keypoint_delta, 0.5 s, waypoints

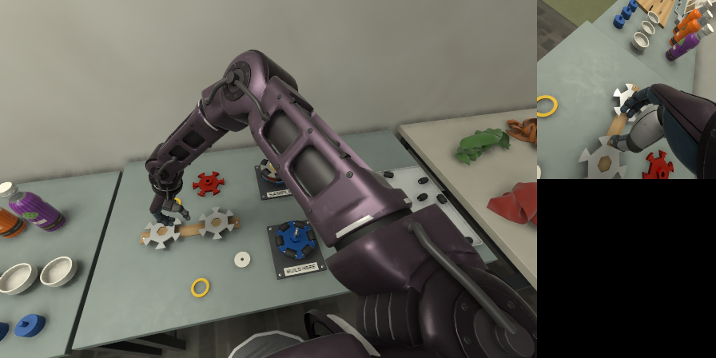R -241 537 309, 34 94 -3, -94 34 -3, 37, tips 13 15 104, 20 64 105, 6 64 105, -9 34 55, -18 33 50. Base. Head -31 50. Camera 690, 0 77 64, 100 0 0

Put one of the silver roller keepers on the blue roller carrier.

R498500500t500500500i500500500m500500500r500500499l501500499 B564606466
